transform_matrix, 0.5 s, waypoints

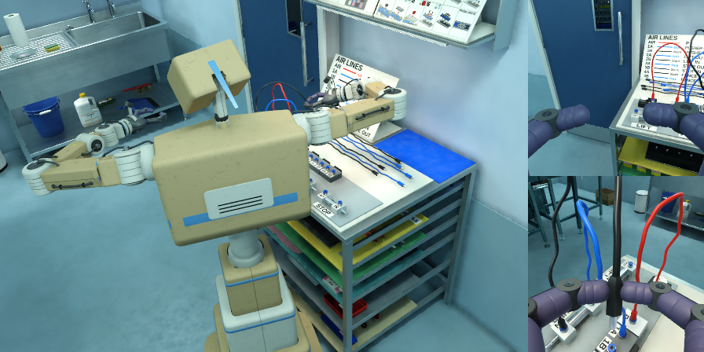R 490 -377 278, 54 79 -31, 83 -56 0, 6, tips 0 -12 129, 0 10 130. L 477 196 372, 64 -76 -9, -76 -65 -1, 40, tips 0 29 130, 0 -28 131. Base. Camera -1161 82 1157, 81 -12 -58, -22 -97 -10
right matrix: 0.177 0.826 0.535 0.490 0.253 -0.563 0.787 -0.377 0.951 -0.004 -0.308 0.278; gripper: 0.006; thumb: 0.000 -0.012 0.129; index: 0.000 0.010 0.130
left matrix: 0.053 -0.763 0.644 0.477 -0.071 -0.646 -0.760 0.196 0.996 -0.006 -0.088 0.372; gripper: 0.040; thumb: 0.000 0.029 0.130; index: 0.000 -0.028 0.131
base: 0.000 0.000 0.000

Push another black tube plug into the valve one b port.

right matrix: 0.177 0.825 0.536 0.490 0.252 -0.565 0.786 -0.377 0.951 -0.004 -0.308 0.278; gripper: 0.000; thumb: 0.000 -0.001 0.123; index: 0.000 -0.008 0.119
left matrix: 0.053 -0.764 0.644 0.477 -0.071 -0.646 -0.760 0.196 0.996 -0.005 -0.088 0.372
base: 0.001 -0.010 0.077
